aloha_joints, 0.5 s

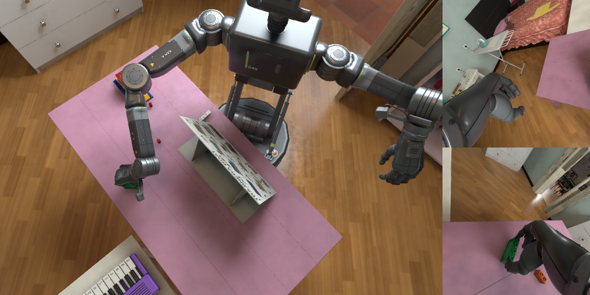R joints 89 37 -104 67 55 -82 112, 618 -368 41, 0 0 -100, 31 -95 0, 38, tips 15 9 124, 15 82 125, 6 44 72, -10 40 64, -21 40 57. L joints 93 79 -38 112 81 -109 39, 391 429 408, 0 -1 -100, -97 -25 0, 26, tips 15 -26 124, 21 -67 126, 4 -67 125, -12 -68 122, -28 -70 109. Torso joints 219. Base. Camera 795 47 1223, -35 -9 -93, -32 95 3
[1.628, 1.387, -0.661, 1.954, 1.413, -1.898, 0.676, 0.27, 0.015, -0.026, 0.124, 0.021, -0.067, 0.126, 0.004, -0.067, 0.125, -0.012, -0.068, 0.122, -0.028, -0.070, 0.109, 1.556, 0.642, -1.811, 1.174, 0.961, -1.433, 1.950, 0.40, 0.015, 0.009, 0.124, 0.015, 0.082, 0.125, 0.006, 0.044, 0.072, -0.010, 0.040, 0.064, -0.021, 0.040, 0.057, 0.219, 0.000, 0.000, 0.000]

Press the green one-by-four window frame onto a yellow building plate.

[1.632, 1.385, -0.659, 1.953, 1.413, -1.902, 0.676, 0.27, 0.015, -0.026, 0.124, 0.021, -0.067, 0.126, 0.004, -0.067, 0.125, -0.012, -0.069, 0.122, -0.028, -0.070, 0.109, 1.653, 0.674, -1.815, 1.240, 1.006, -1.504, 1.922, 0.24, 0.017, 0.039, 0.119, 0.018, 0.053, 0.119, 0.006, 0.044, 0.067, -0.010, 0.040, 0.059, -0.020, 0.041, 0.054, 0.218, 0.000, 0.000, 0.000]
